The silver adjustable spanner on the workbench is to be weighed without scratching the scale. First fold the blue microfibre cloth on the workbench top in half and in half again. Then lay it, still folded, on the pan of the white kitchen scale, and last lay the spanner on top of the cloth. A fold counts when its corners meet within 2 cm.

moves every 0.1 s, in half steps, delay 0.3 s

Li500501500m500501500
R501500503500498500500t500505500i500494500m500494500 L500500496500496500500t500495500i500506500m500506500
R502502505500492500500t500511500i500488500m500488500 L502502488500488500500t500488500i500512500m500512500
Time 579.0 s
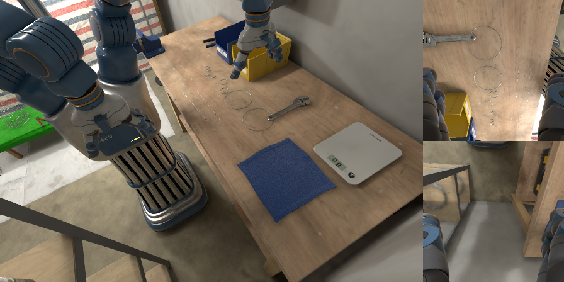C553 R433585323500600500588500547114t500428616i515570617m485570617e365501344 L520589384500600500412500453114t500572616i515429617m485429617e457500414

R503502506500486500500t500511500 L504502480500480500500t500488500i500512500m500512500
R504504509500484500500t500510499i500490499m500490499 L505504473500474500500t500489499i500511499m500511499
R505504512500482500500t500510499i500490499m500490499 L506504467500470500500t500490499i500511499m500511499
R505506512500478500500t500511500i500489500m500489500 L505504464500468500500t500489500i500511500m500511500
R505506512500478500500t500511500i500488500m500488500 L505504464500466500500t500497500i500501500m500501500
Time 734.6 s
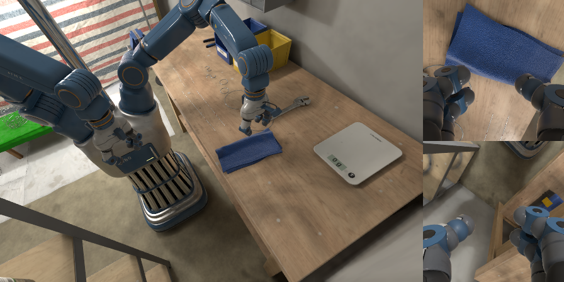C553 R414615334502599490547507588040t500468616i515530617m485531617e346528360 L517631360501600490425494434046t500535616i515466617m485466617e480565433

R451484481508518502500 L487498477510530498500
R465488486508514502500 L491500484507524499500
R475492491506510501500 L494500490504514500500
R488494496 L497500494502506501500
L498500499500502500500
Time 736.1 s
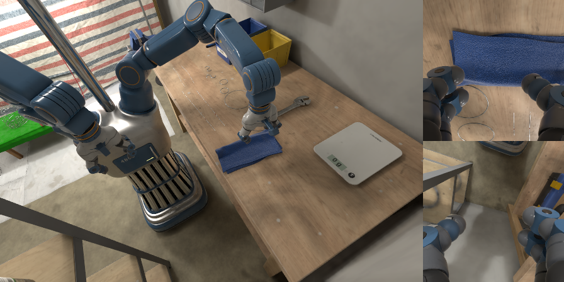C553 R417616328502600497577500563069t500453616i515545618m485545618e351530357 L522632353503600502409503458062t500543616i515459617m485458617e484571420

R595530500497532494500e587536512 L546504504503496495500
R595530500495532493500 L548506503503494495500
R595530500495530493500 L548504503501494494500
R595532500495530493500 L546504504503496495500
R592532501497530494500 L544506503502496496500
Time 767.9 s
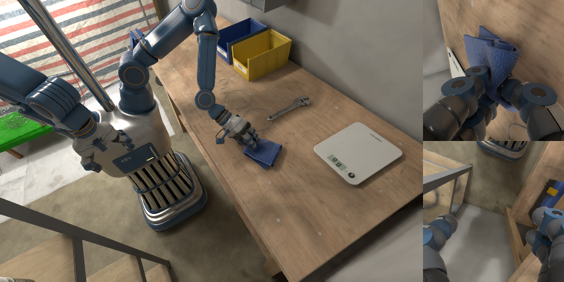C553 R409613330500600500570500571079t500449616i515551617m485550618e343528356 L514648356566562456449579534000t500514616i513489621m479496617e480565440

L496508503506500510500
L496504503503500506500
L499500502
hold
hold
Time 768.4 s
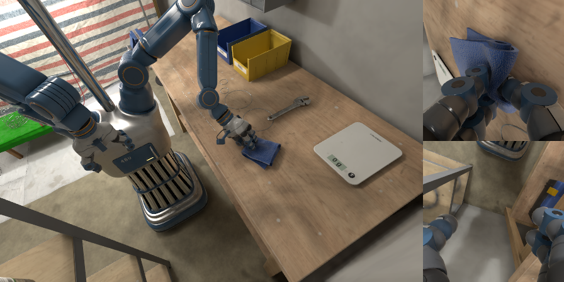C553 R409613330500600500570500571079t500449616i515551617m485550618e343528356 L513650357560569460442572538000t500514616i513490621m479496617e478562437

Lt500485491i502495502m506495503
hold
Li502495502m506495503
Li501495501m506495502
Li500495501m506495502
Li500494501m505495502
Li499494501m505495501
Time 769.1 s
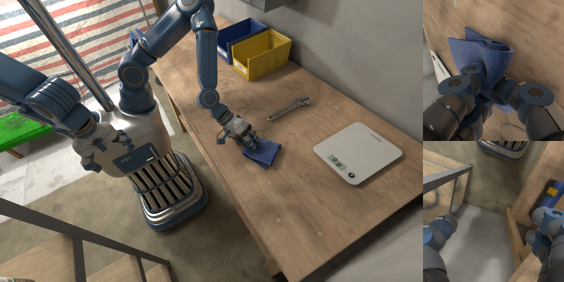C553 R409613330500600500570500571079t500449616i515551617m485550618e343528356 L513650357560570460442572539000t500508614i515483623m479489621e478562437

Li499494501m504495501
Li499494501m503494501
Li499494501
Li499494501m503494501
Li499494501m503494501
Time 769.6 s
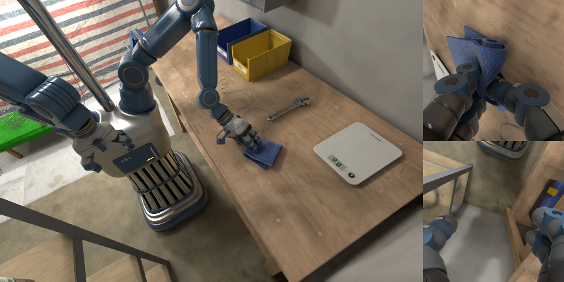C553 R409613330500600500570500571079t500449616i515551617m485550618e343528356 L513650357560570460442572539001t500503611i517477624m482481623e478562437

Li499494501
Li499494501m502494501
Li499494500m502494501
Li499494500
Lt500504502i499494500m501494501
Lt500509504m501494501
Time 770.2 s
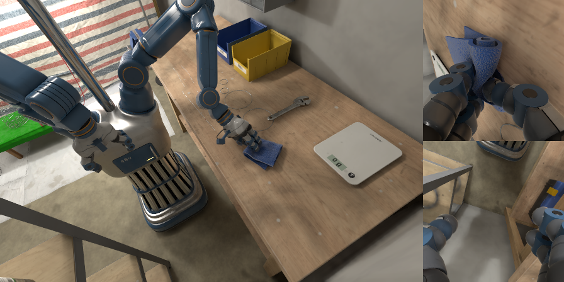C553 R409613330500600500570500571079t500449616i515551617m485550618e343528356 L513650357560570460442572539004t500500608i516469625m483477624e478562437

Lt500509505m501494501
Lt500510505i500494501m501494501
Lt500510504m501494500
Lt500509503i500494500m500494500
Lt500506502i500494500m500494500
Li500494499
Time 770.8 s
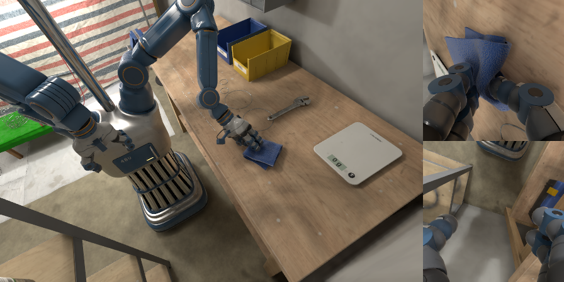C553 R409613330500600500570500571079t500449616i515551617m485550618e343528356 L513650357560570460442572539018t500509613i515466626m485471625e478562437

Li500494500
Li500494499m500494500
Li500494499
Li500494499m500494500
Li500494499m500494500
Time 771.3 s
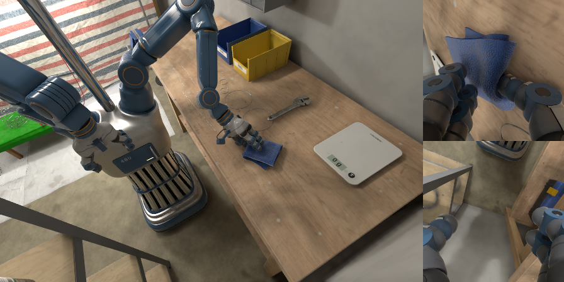C553 R409613330500600500570500571079t500449616i515551617m485550618e343528356 L513650357560570460442572539030t500516616i515459626m485469625e478562437

Li500494499m500494500
Li500494499m500494500
Li500512500m500512498
hold
Li500513500m500512498
Li500512499m500509498
Li500512498m500504499
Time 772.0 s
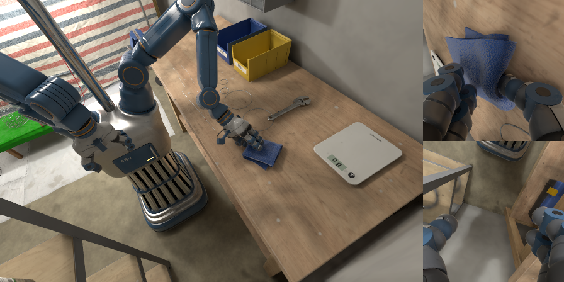C553 R409613330500600500570500571079t500449616i515551617m485550618e343528356 L513650357560570460442572539025t500516616i515463626m485475625e478562437

Li500513497
Li500513497m500502499
Li500511496
Li500509497
Li500506498m500498501
